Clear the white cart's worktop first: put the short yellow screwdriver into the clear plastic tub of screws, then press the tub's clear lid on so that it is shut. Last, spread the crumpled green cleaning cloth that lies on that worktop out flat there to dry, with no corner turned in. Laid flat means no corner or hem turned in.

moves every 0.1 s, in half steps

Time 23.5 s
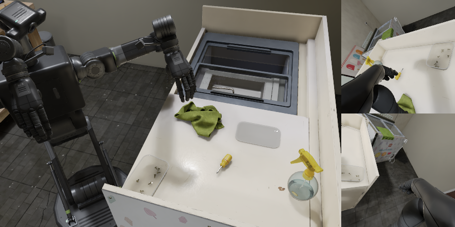C545 R401648397500600500545500411096t515488623i521606624m504606625r487607622l472604602e315614392 L499667450500600500455500589096t515512623i521394624m504394625r487393622l472396602e484664535

R497498499 L497498499
hold
L502500499500498500500
L508502499499496503500
L516506499497494503500
L522510497496492506500
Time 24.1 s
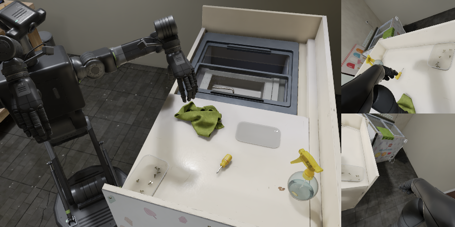C545 R401648397500600500545500411096t515488623i521606624m504606625r487607622l472604602e315614392 L501668450499600499452500588096t515512623i521394624m504394625r487393622l472396602e484666535

L528514497496490508500
L534518495496488508500
Re504500501 L538524494494486508500e504526492
L541528491495486510500e507532489
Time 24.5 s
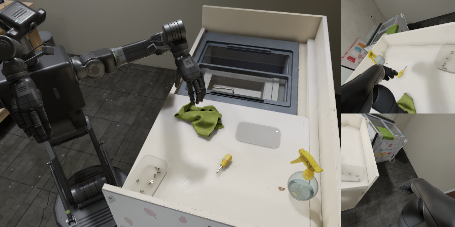C545 R401648397500600500545500411096t515488623i521606624m504606625r487607622l472604602e315614392 L508673450493600495445500584096t515512623i521394624m504394625r487393622l472396602e485670534

R497500499 L544530486495486510500e509530482
L544536479495486510500e508528480
L542540474497486509500e509530476
L541538470498486507500e510524472
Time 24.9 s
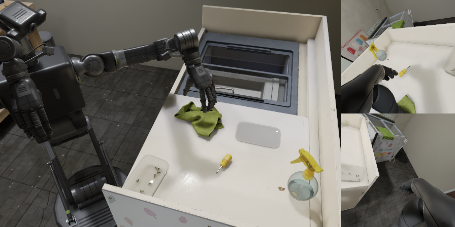C545 R401648397500600500545500411096t515488623i521606624m504606625r487607622l472604602e315614392 L517680446486599491437498578096t515512623i521394624m504394625r487393622l472396602e486675530

L539538464498486507500e511526463
L537540458500488506500e510522461
L533536453501490504500e510510461
L530532452503490501500e510500461
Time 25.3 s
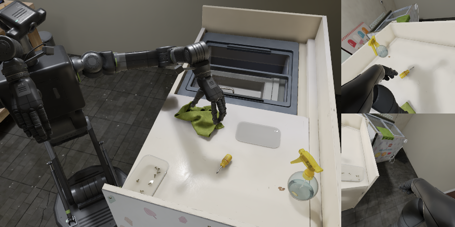C545 R401648397500600500545500411096t515488623i521606624m504606625r487607622l472604602e315614392 L525688438482598490431495572096t515512623i521394624m504394625r487393622l472396602e489680521

L526526451504490499500e510498459
L524520452505492496500e508498455
L522512453506494492500e508490455
L521506455506494492500e506486460
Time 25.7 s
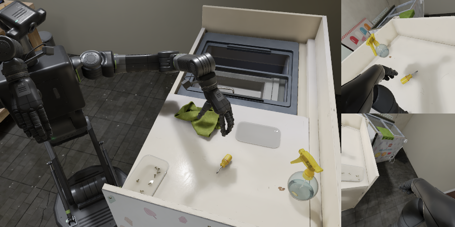C545 R401648397500600500545500411096t515488623i521606624m504606625r487607622l472604602e315614392 L531693428484598492427494568096t515512623i521394624m504394625r487393622l472396602e491679512

L520500460507494489500e505482463
L520494464507494489500e503478465
L518490471504494488500e503476472
L518488477504494488500e501478479
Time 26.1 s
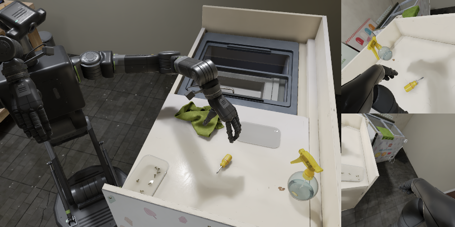C545 R401648397500600500545500411096t515488623i521606624m504606625r487607622l472604602e315614392 L536693421491600496424496565096t515512623i521394624m504394625r487393622l472396602e492674504

L515486482504494488500e501480479
L512484485505496490500e500482481
L509484489504496492500e499484485
L506488494502498493500e501490489
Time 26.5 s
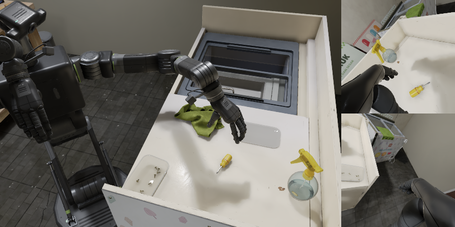C545 R401648397500600500545500411096t515488623i521606624m504606625r487607622l472604602e315614392 L540691417498600500422499562096t515512623i521394624m504394625r487393622l472396602e492670500

L503492497e501494496
hold
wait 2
L496496501
hold
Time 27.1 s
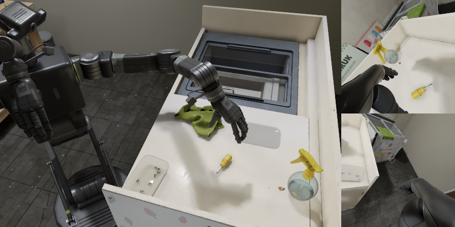C545 R401648397500600500545500411096t515488623i521606624m504606625r487607622l472604602e315614392 L541690417500600500421500562096t515512623i521394624m504394625r487393622l472396602e492669499

L494494502
L494492502
hold
L496496501
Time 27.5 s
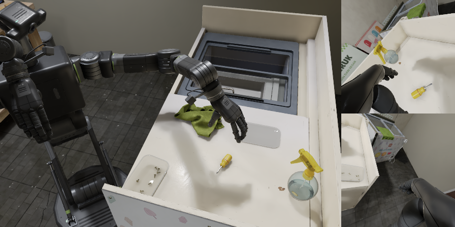C545 R401648397500600500545500411096t515488623i521606624m504606625r487607622l472604602e315614392 L540690417500600500421500562096t515512623i521394624m504394625r487393622l472396602e492669500

hold
hold
L499512498t500497501i500503501m500503500r500503500l500502501
L504526494t500492501i500508501m500509500r500509500l500506503
L508540493t500488501i500511501m500512500r500512500l500508504
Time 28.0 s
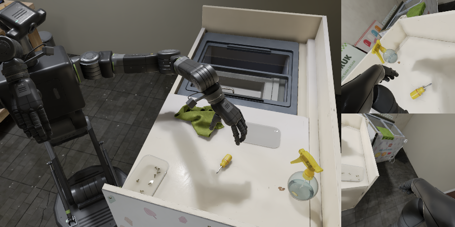C545 R401648397500600500545500411096t515488623i521606624m504606625r487607622l472604602e315614392 L541693416500600500421500562091t515506624i521401626m504400625r488400622l472400604e492670500

L508544491t500488500i500512500m500512500r500512500
L508548491t500489500i500511500m500512500r500512500l501505502
L508548491t500488500i500511500m500512500r500512500l501507503
L508548491t500488500i500511500m500511500r500511500l500512503
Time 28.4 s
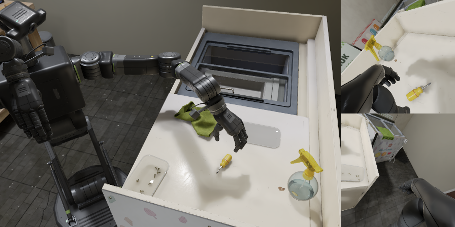C545 R401648397500600500545500411096t515488623i521606624m504606625r487607622l472604602e315614392 L543704414500600500421500562060t515491624i521416626m504416625r488415622l473408608e492674499

L508544491t500488500i500504500m500502500r500505500
L506538492t499500500i500501500m500501500l500502500
L504528494t500499500i500502500m500501500r500502500l500503499
L501514497t501485498i500511499m500507499
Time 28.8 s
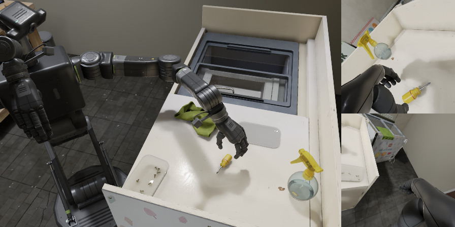C545 R401648397500600500545500411096t515488623i521606624m504606625r487607622l472604602e315614392 L545712413500600500421500562051t515485624i521420626m504419625r488420622l472417609e492676498

Lt500499500i500502500m500502500l500501500
Lm500501500l500501500
hold
hold
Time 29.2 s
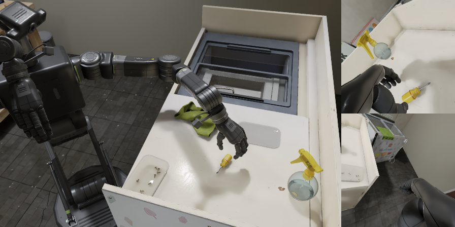C545 R401648397500600500545500411096t515488623i521606624m504606625r487607622l472604602e315614392 L545712413500600500421500562048t515484624i521421626m504421625r488421622l472419609e492677498

L496514501
L496532499
L496542499
L496542499
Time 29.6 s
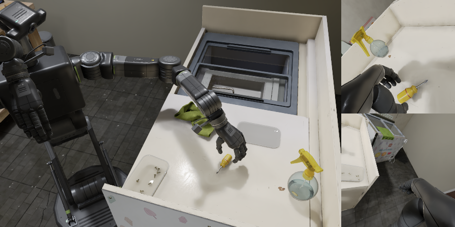C545 R401648397500600500545500411096t515488623i521606624m504606625r487607622l472604602e315614392 L545719412500600500421500562049t515485624i521421626m504421625r488421622l472419609e491679498

L494540502
L494536502
L496520501
hold
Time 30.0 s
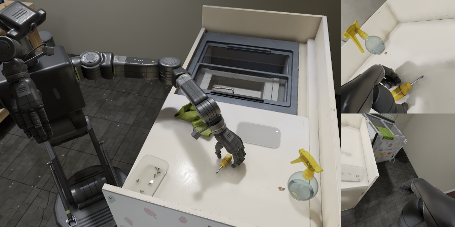C545 R401648397500600500545500411096t515488623i521606624m504606625r487607622l472604602e315614392 L545725413500600500421500562049t515485624i521421626m504421625r488421622l472419609e491681499

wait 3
Lt501497500i500503500m500503500r500503500l500504500
L498496501t500495500i500505500m500505500r500505500l500506500
Lr500505500l500506500
Lt500495500i500506500m500505500r500505500l500506500
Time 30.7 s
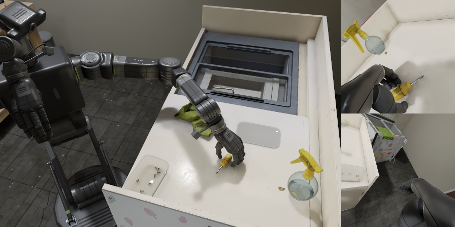C545 R401648397500600500545500411096t515488623i521606624m504606625r487607622l472604602e316614392 L545725413500600500421500562041t515481625i521425626m504426625r488425622l472425609e491681499

Lt500496500i500506500m500505500r500505500l500506500
Lt500496500i500506500m500505500r500505500l500506500
Lt500495500i500506500m500505500r500505500l500505500
Lt500495500i500506500m500505500r500505500l500505500
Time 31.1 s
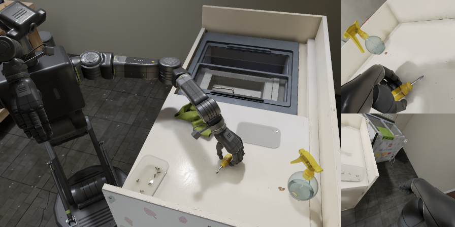C545 R401648397500600500545500411096t515488623i521606624m504606625r487607622l472604602e315614392 L545725413500600500421500562030t515477625i521432626m504432625r488431622l472432609e491681499

Lt500495500i500506500m500505500r500505500l500505500
Lt500495500i500506500m500505500r500505500l500505500
Lt500499500i500501500m500505500r500505500l500505500
Lt500494498i500504498m500501499r500506500
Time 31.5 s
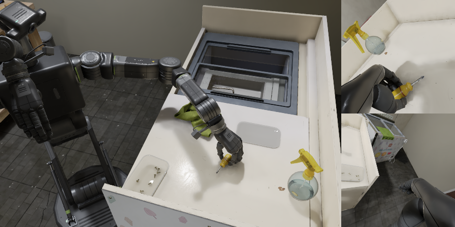C545 R401648397500600500545500411096t515488623i521606624m504606625r487607622l472604602e315614392 L545725412500600500421500562023t515474625i521436626m504436626r488438622l472438609e491681499

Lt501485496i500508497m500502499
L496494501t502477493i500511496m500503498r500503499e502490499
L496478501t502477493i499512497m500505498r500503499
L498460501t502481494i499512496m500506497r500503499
